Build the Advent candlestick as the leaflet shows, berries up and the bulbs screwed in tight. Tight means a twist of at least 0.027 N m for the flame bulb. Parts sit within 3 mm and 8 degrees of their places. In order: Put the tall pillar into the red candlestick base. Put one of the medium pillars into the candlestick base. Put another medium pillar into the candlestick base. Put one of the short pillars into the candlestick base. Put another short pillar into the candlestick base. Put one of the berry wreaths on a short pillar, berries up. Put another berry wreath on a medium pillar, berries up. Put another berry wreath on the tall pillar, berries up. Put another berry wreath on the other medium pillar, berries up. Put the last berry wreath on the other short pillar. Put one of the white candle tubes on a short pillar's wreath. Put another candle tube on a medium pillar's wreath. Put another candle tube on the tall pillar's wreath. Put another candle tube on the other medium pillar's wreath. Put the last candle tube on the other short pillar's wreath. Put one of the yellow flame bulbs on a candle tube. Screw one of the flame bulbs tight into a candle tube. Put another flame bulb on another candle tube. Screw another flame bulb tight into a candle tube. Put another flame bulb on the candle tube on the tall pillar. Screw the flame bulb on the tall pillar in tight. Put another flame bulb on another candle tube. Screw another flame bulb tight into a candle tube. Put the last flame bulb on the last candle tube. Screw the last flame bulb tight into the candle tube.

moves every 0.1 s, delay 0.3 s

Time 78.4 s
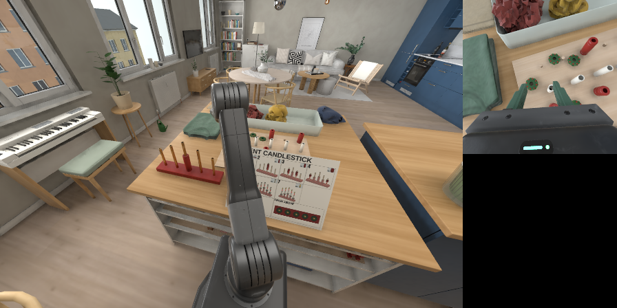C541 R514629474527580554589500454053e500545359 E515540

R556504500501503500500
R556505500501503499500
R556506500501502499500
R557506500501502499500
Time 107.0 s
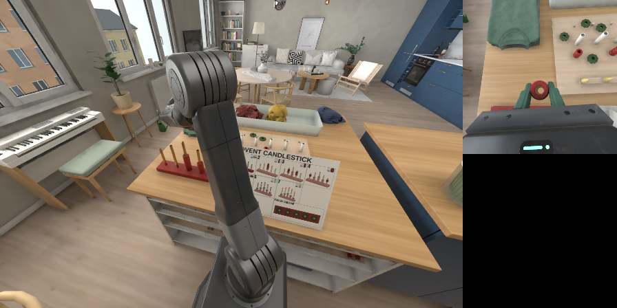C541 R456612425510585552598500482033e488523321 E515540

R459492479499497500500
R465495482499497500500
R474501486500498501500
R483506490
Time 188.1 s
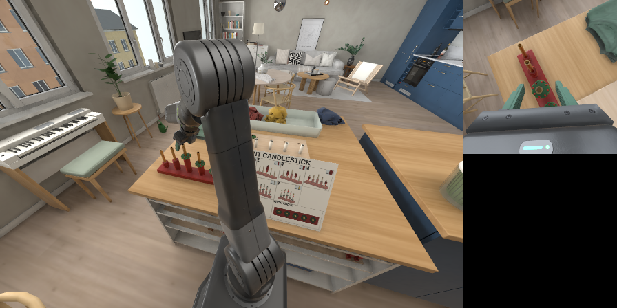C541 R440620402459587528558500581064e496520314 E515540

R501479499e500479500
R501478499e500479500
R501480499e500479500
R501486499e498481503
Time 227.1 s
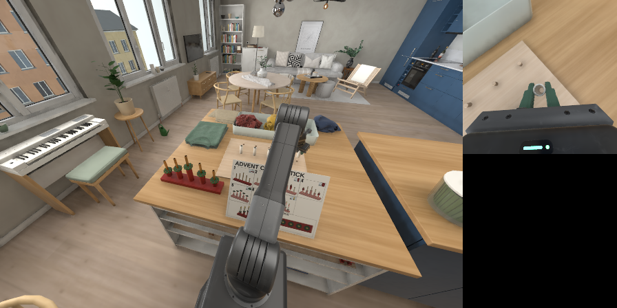C541 R616669451539585535566500425021e552566369 E515540

R457482482500496500500
R453480480500496500500
R452480479500496500500
R452481479499497500500
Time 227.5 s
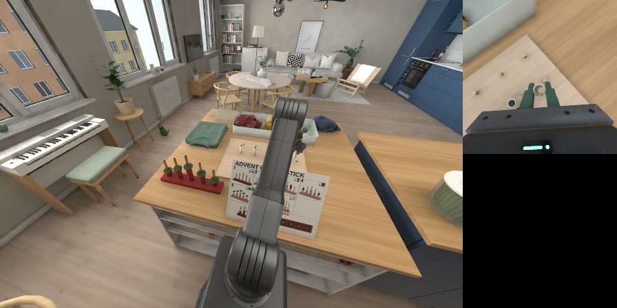C541 R606665447539585536568500427021e547558365 E515540

R451481479499497500500
R451481480500496501500
R451481479500496501500
R451482479500496500500
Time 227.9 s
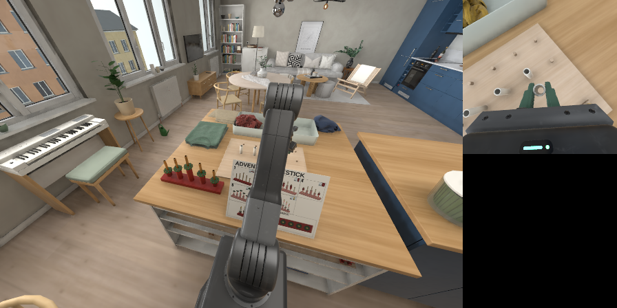C541 R587657439537585538572500431021e537544357 E515540

R450482479500496500500
R451482479500496501500
R452481479500496501500
R452481479499496500500
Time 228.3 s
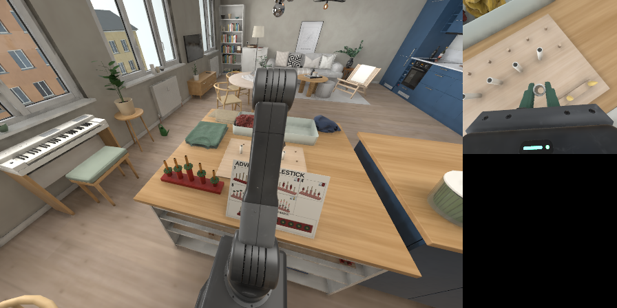C541 R563648429534585541576500436021e524531344 E515540

R451481480499496500500
R451481480500496500500
R451482479500496501500
R451484479500496501500
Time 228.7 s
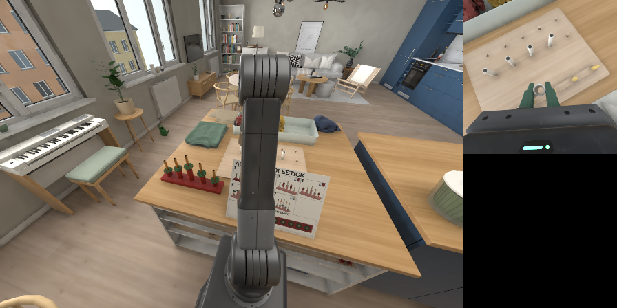C541 R545641421532585542580500440021e517525335 E515540

R450487479500496500500
R449491478499496500500
R449496478499496501500
R449502477500496501500
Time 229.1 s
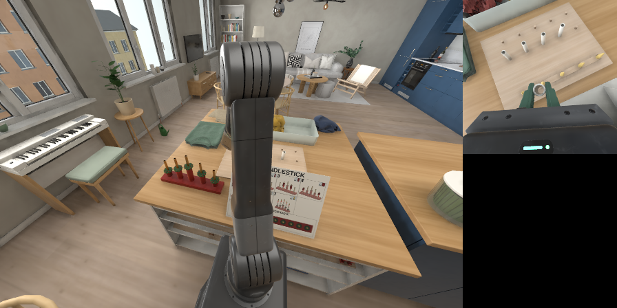C541 R524633412529585544583500444021e509520322 E515540

R450508479500496500500
R451511481500496500500
R455512484499497501500
R461511486499497501500
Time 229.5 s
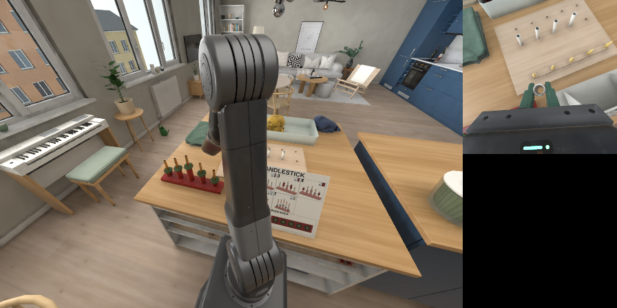C541 R502632402527585546586500449021e503517314 E515540

R472512489
R482513492500498501500
R492513495
R498510498
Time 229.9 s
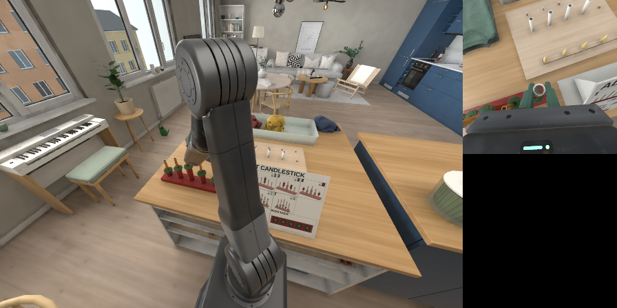C541 R483636395525585547589500454021e495519313 E515540

R501505499500500500500
hold
hold
hold
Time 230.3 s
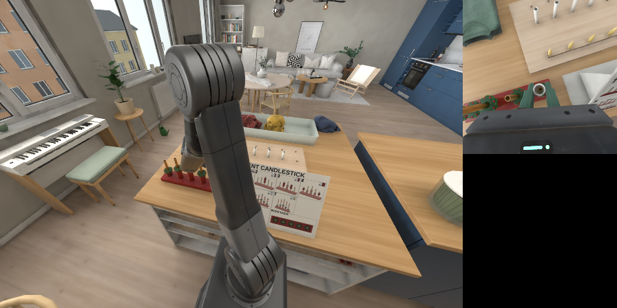C541 R478641393523585547589500455021e492520316 E515540

hold
hold
R502500500
R503500500
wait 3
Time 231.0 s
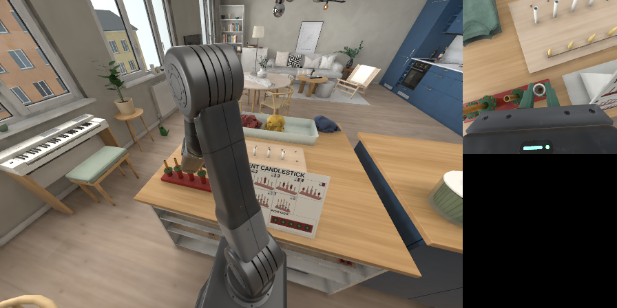C541 R478642393524585547589500455021e491521316 E515540

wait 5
R500500501
R499501502
hold
R500501500
R500503500
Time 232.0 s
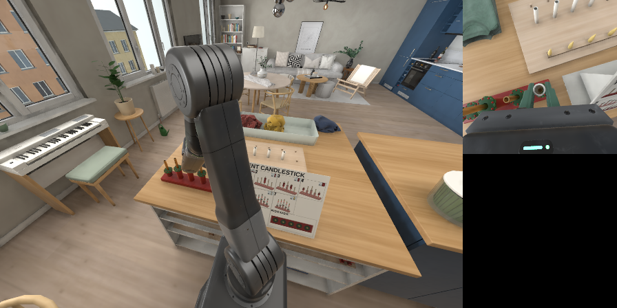C541 R479642393524585547589500455021e491521317 E515540

R500506500
hold
R501502499
R501500499
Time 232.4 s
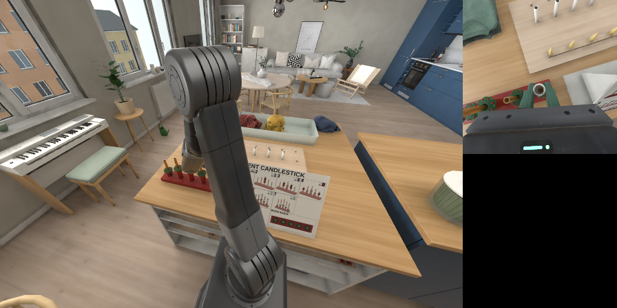C541 R478644394524585547589500455021e490521318 E515540

hold
R501500500
R501504500
R500510500
R500519500
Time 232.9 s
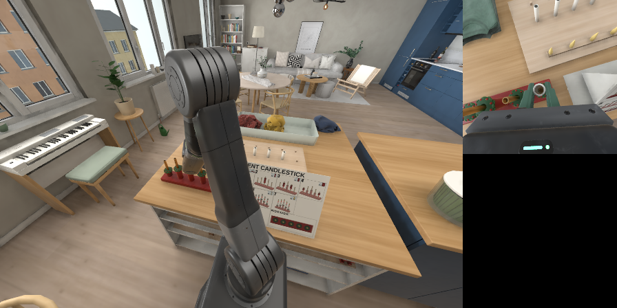C541 R478645394524585547589500455021e490522319 E515540

R500525500
R501527500500500500490
R500525500
R500519499
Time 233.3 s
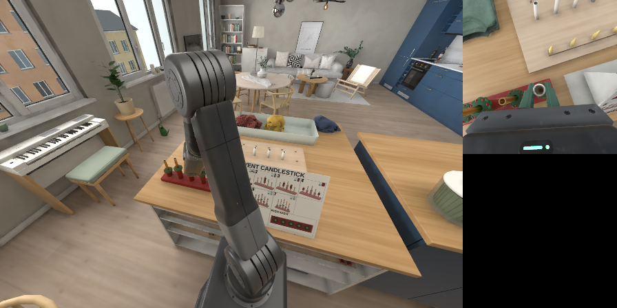C541 R478649394524585547589500455021e488524322 E515540

R500511500500500501520
R501505500
hold
hold
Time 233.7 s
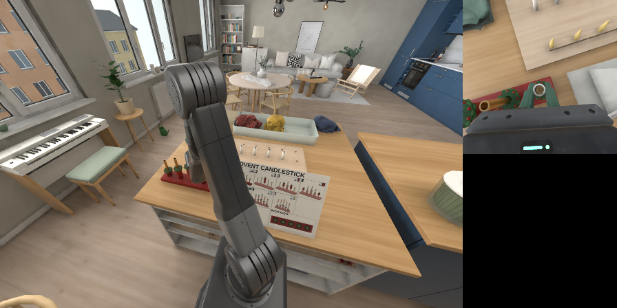C541 R478660394524585547589500455020e484529331 E515540

hold
hold
hold
hold
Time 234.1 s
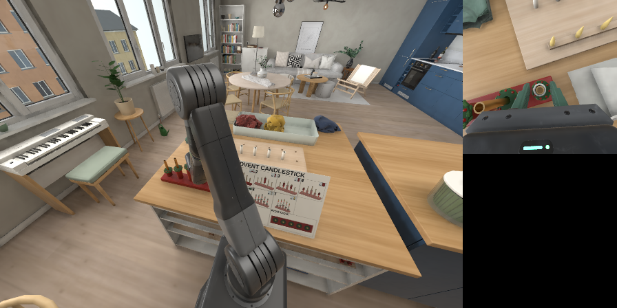C541 R478661394524585547589500455040e484530332 E515540

R501492499
R502483499
R504470500
R508461503
R519458509500502500500
R531460515500503500500
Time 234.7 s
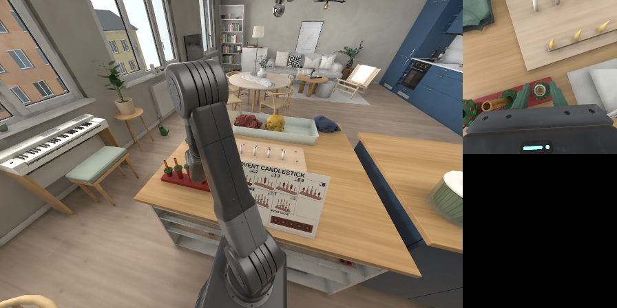C541 R479656394524585547589500455040e485528329 E515540

R540466520500504499500
R544473523500504499500
R546483525501505500500
R547491525501505500500
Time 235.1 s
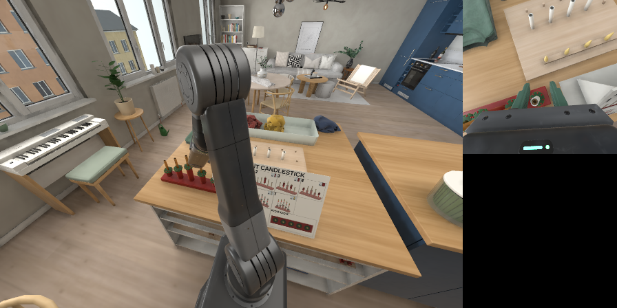C541 R488639399524585546588501453040e494521319 E515540

R548499525500505499500
R549506525500505499500
R549512526500505499500
R549516526501505499500
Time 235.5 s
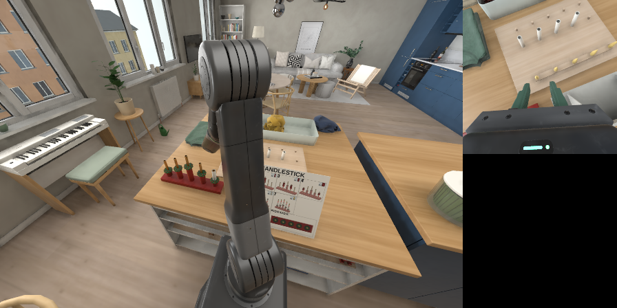C541 R507633410527585545585501447040e503519319 E515540

R549518526501505500500
R549519526500504500500
R550519525500504499500
R549519524501505499500
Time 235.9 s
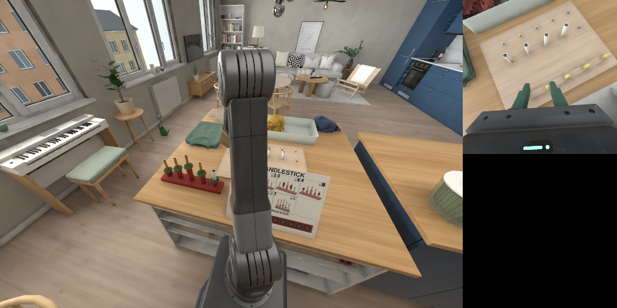C541 R530639423531585542580500440040e510525334 E515540

R547519523501505500500
R546519523501504500500
R547520524500504499500
R548521525500505499500
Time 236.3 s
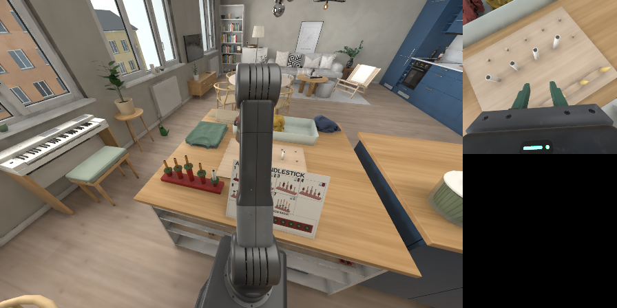C541 R549646433534585540576500435040e516531344 E515540

R548521525500505500500
R547519524501504500500
R544517522501504499500
R539515519500504499500
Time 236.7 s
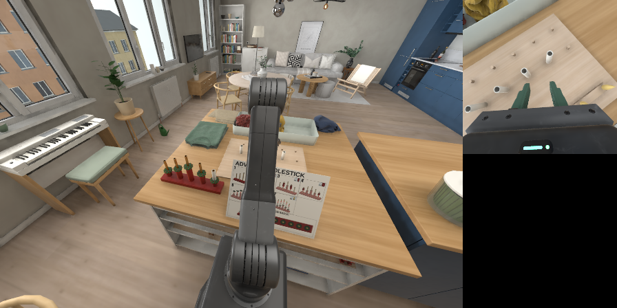C541 R569655444536585538572500431040e526542356 E515540

R532512516500503500500
R525510513501503500500
R515508508
R507508503
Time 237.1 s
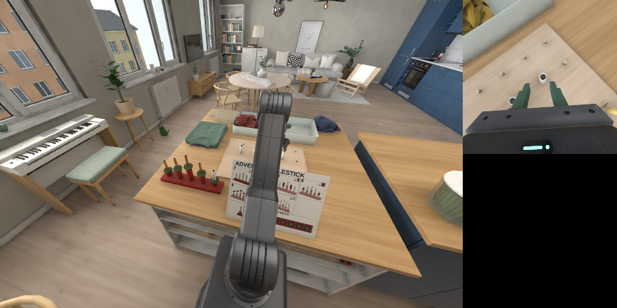C541 R587662453539585535568500427040e535554366 E515540

R502505500
hold
hold
hold
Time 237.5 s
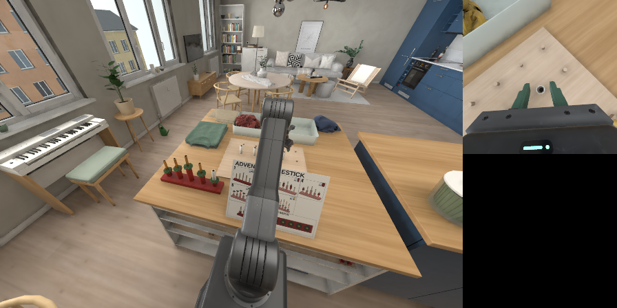C541 R592666456539585535566500425040e539560370 E515540

hold
hold
R498499499
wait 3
R499506500
R499514500
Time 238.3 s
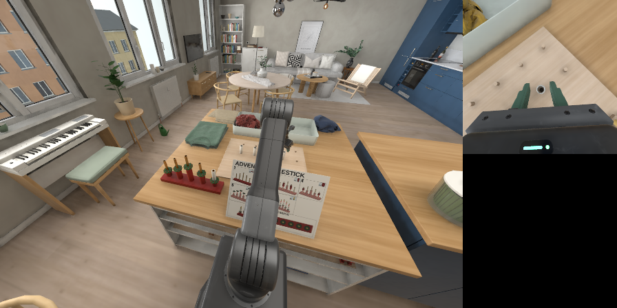C541 R592666457539585535566500425040e539561370 E515540

R500523500
R501527499
R501521499
R500513499
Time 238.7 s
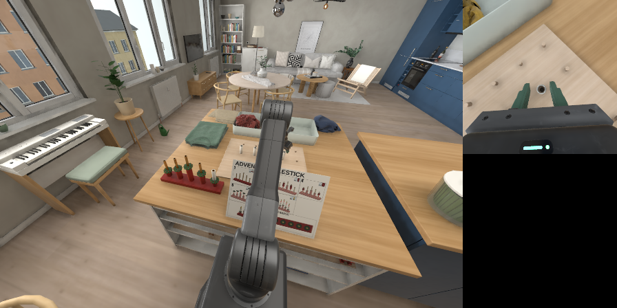C541 R592672457539585535566500425040e539564372 E515540

R500505499500500500500
hold
hold
R499499499500500500472
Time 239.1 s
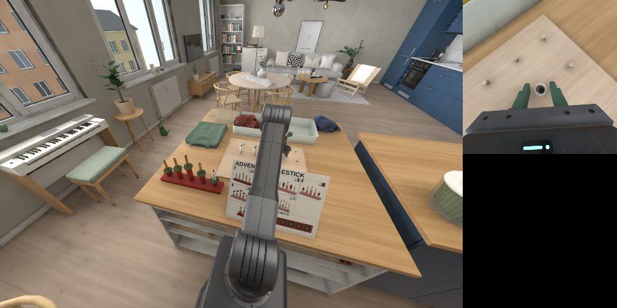C541 R592679457539585535566500425040e540568374 E515540

hold
R500499500
hold
hold
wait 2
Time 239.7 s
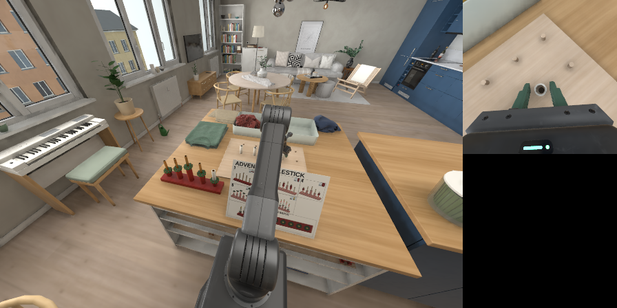C541 R592679457539585535566500425028e540569374 E515540

hold
R499495499
R499491499
R499483499
R499479500
R499480500
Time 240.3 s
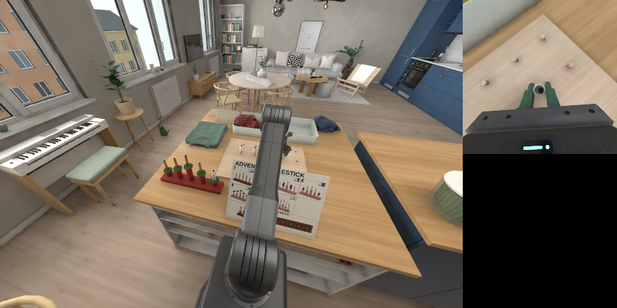C541 R592678457539585535566500425021e540568374 E515540

R500485499
R500492499
hold
hold
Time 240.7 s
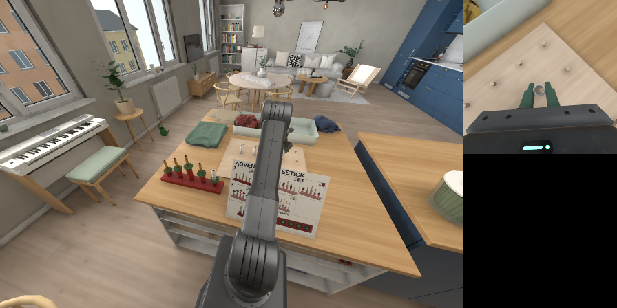C541 R592670457539585535566500425021e539563371 E515540

R494497497
R487494494500499500500
R477491489500497500500
R468489484500496500500
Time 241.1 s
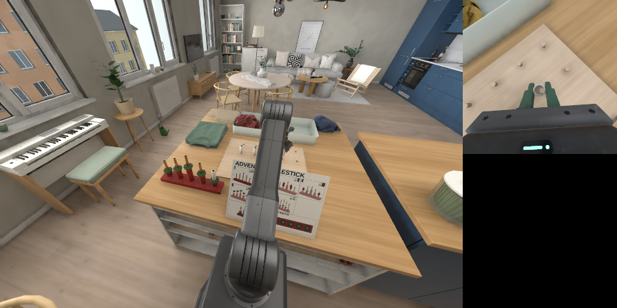C541 R591669457539585535566500425021e539562371 E515540

R460486482500495500500
R455485481500495500500
R453485479500495500500
R452485478500494500500
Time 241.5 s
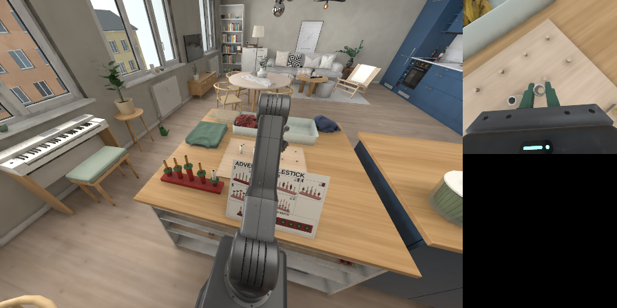C541 R581665452538585537570500428021e535556368 E515540

R453485478500494501500
R453485478500495501500
R452485479500495500500
R450485479500494500500
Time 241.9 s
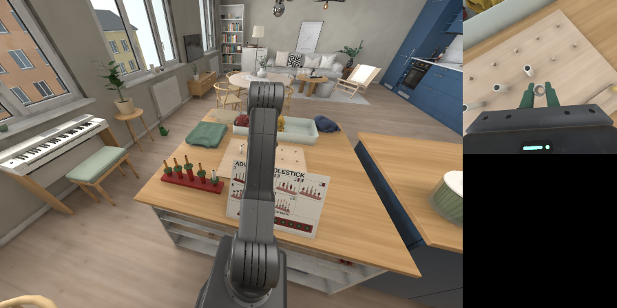C541 R561659443535585540575500434021e525545360 E515540

R451485479499494500500
R453484479499494501500
R453484479500495501500
R452484479500495500500
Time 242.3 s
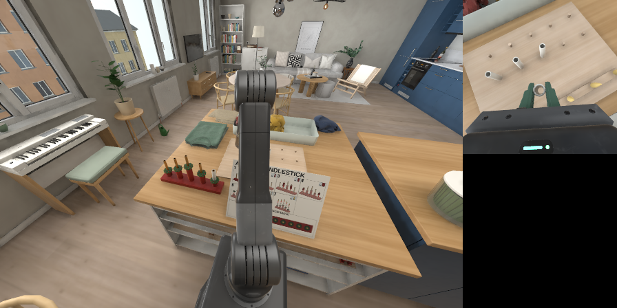C541 R540653434532585543581500441021e516536350 E515540

R452486479500494500500
R453488479500494501500
R454487479500495500500
R454485480500495500500
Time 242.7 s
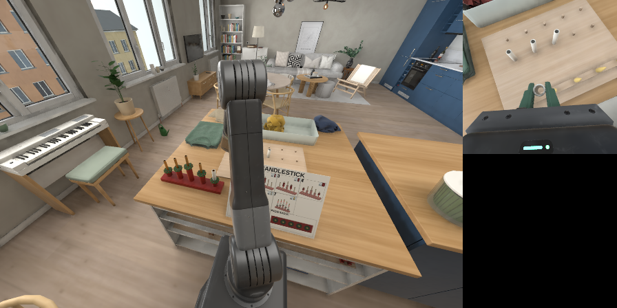C541 R520646425528585545585500447021e507529340 E515540

R453483480500494500500
R452482480499494501500
R452483479499494501500
R453485478500494500500
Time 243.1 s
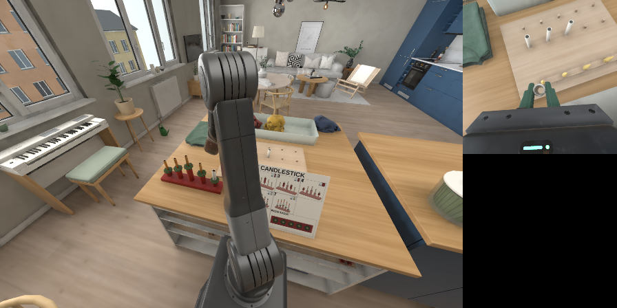C541 R500640417524585547589500455021e500524330 E515540

R454487478500495500500
R455487479500495501500
R460490482500495501500
R466493485500496500500
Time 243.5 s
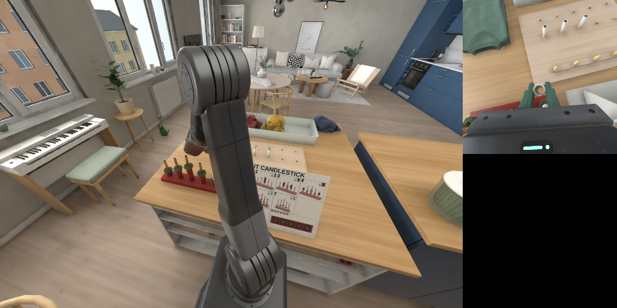C541 R479633407520585549593500463021e494521320 E515540

R476499489499497500500
R484505492
R493509496500499501500
R499509498
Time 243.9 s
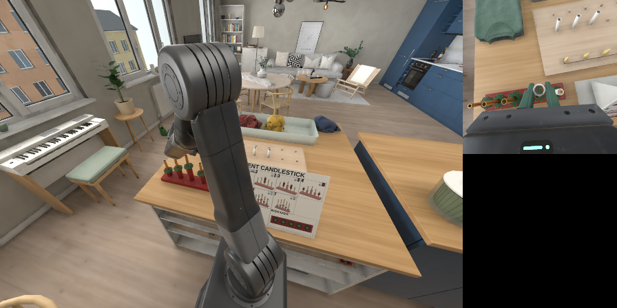C541 R463630400517585551595500469021e490520313 E515540

hold
hold
hold
hold
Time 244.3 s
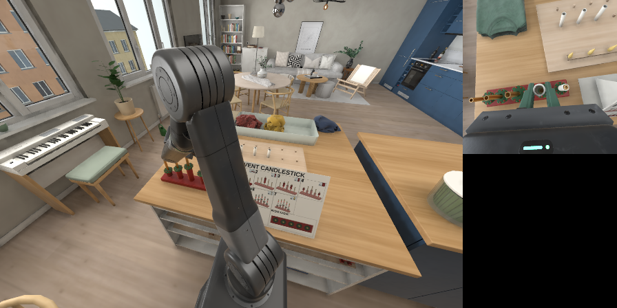C541 R460633399516585550595500470021e488521314 E515540

R501500500
R502500500
hold
R502499499
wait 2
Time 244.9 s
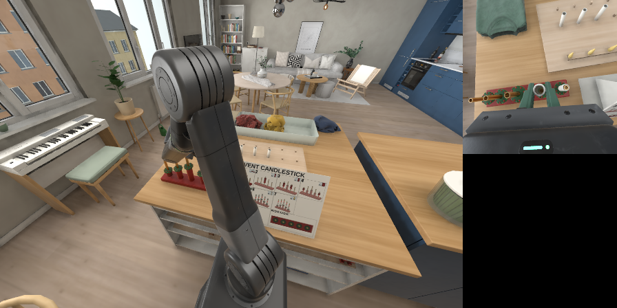C541 R460633399516585550595500470021e488521314 E515540

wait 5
R501500499
R501502498
R501505498
R501507499
R501505499
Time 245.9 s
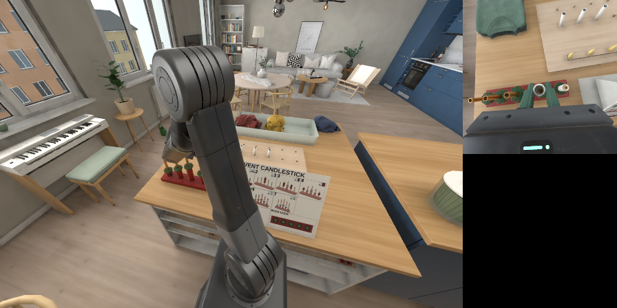C541 R460633399516585550595500470021e488521314 E515540

hold
hold
hold
R501504500
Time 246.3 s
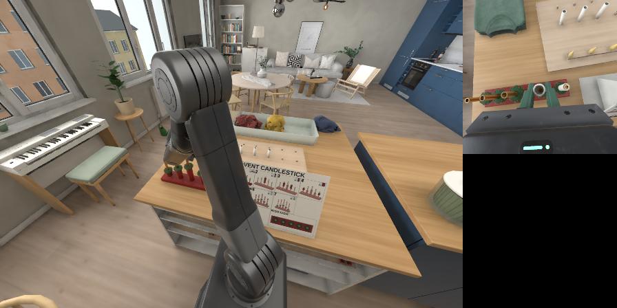C541 R460636398516585550595500470021e487522315 E515540

R501510500
R501519499
R501525499
R501527499
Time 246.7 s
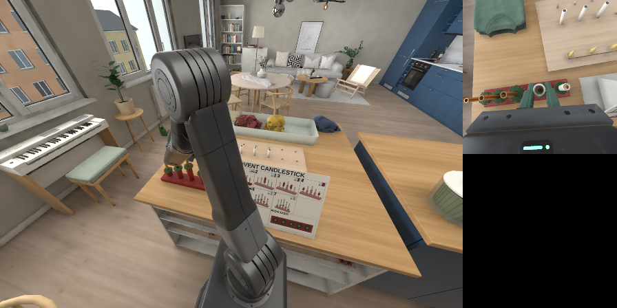C541 R460637398516585550595500470021e486522316 E515540

R502524499
R502517499
R501510499500500500519
R500505499
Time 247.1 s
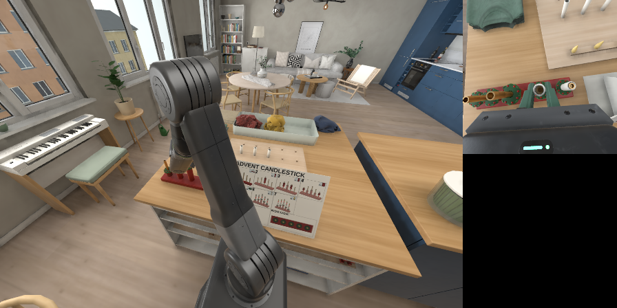C541 R460648398516585550595500470021e482526322 E515540

hold
hold
R501500500
hold
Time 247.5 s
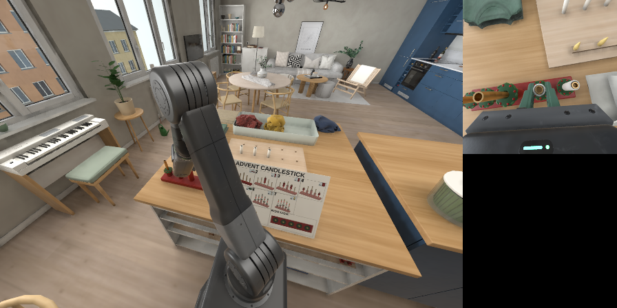C541 R460652398516585550595500470023e480528325 E515540

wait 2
R501493499
R502484499
R504472500
R508464504
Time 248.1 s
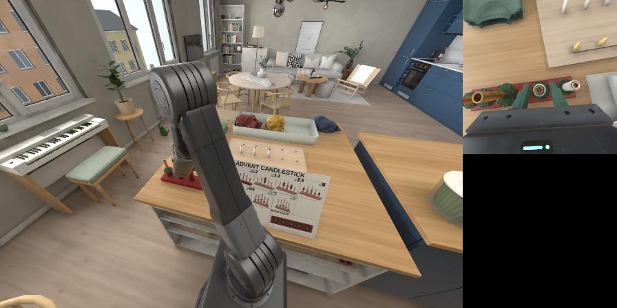C541 R460652398516585550595500470040e479528325 E515540

R520469512500502500500
R534480520500504500500
R544495525500505500500
R548505526500506500500
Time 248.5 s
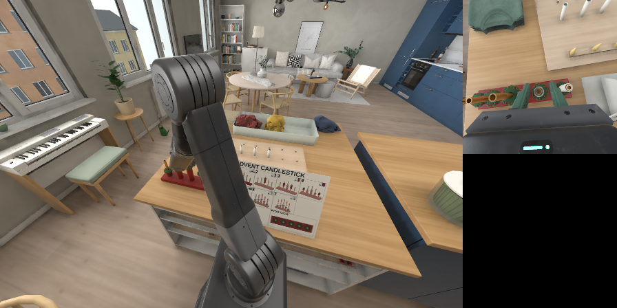C541 R462642399516585550595500470040e485524319 E515540

R546511525500506499500
R545512525501505499500
R545512525501505500500
R547511526501505500500
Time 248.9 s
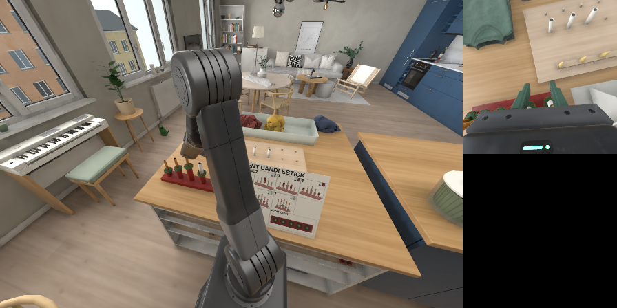C541 R481639411520585548593500462040e493524325 E515540

R546511525500505500500
R545511525500505500500
R545511524501506500500
R545511524501506499500
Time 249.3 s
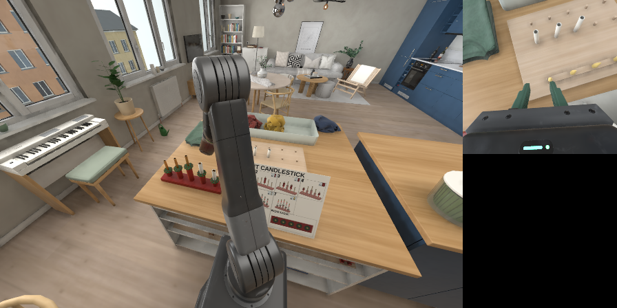C541 R497644421523585547590500456040e497527333 E515540

R544511524500505499500
R543511525500505500500
R543510525501505500500
R545509524501505500500
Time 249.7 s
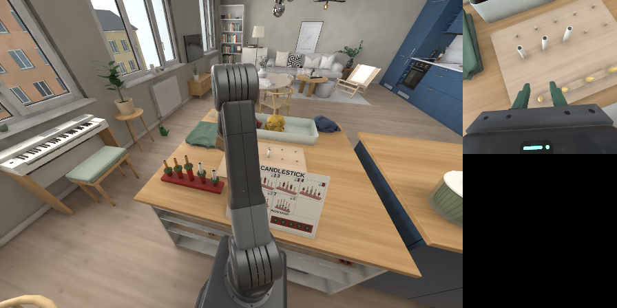C541 R516649432527585545586500449040e504532344 E515540

R547509524500505500500
R547510524500506499500
R547510525501506499500
R545510524501505500500
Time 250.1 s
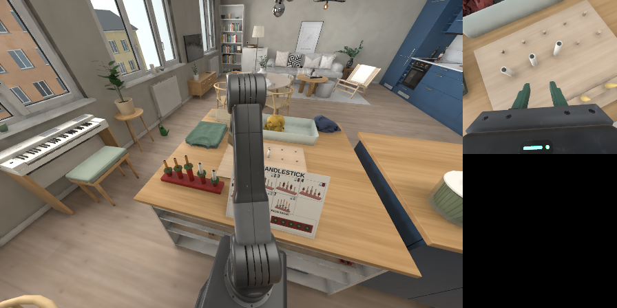C541 R535654443530585543582500443040e512539354 E515540

R541509521500504500500
R536509519500504499500
R528509515501503499500
R520510511501502500500
